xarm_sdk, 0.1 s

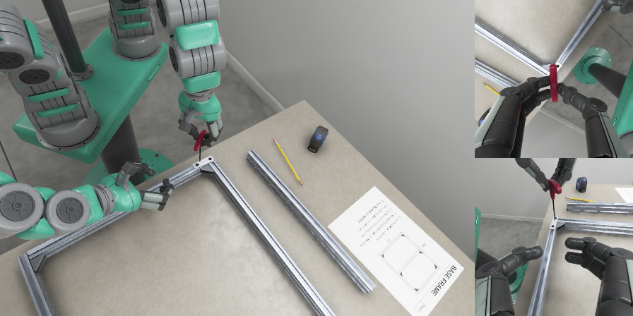R 435 -353 119, 37 78 -50, 90 -43 0, 30, tips 0 -24 129, 12 23 131, -12 23 130. L 488 -237 165, 4 0 -100, -100 8 -4, 4, tips 0 11 146, 12 -11 145, -12 -9 146. Camera 652 -673 786, -9 55 -83, 94 31 11
right.set_servo_cartesian([434.7, -353.5, 119.1, 179.7, -59.8, 65.0])
right.set_gripper_position(202)
right.move_thumb(0.0, -23.9, 129.4)
right.move_index(11.5, 23.2, 130.6)
right.move_middle(-11.5, 23.3, 130.3)
left.set_servo_cartesian([488.1, -237.4, 164.8, -177.5, 0.1, -94.5])
left.set_gripper_position(29)
left.move_thumb(0.0, 11.5, 145.7)
left.move_index(11.5, -11.0, 145.3)
left.move_middle(-11.5, -9.0, 145.8)

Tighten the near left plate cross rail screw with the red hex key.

right.set_servo_cartesian([435.1, -353.1, 119.1, 179.7, -59.8, 65.0])
right.set_gripper_position(204)
right.move_index(11.5, 23.3, 130.5)
right.move_middle(-11.5, 23.4, 130.2)
left.set_servo_cartesian([480.7, -244.2, 159.5, -177.9, 0.3, -60.2])
left.set_gripper_position(0)
left.move_thumb(0.0, -17.5, 128.7)
left.move_index(11.5, 18.0, 128.3)
left.move_middle(-11.5, 12.1, 135.5)
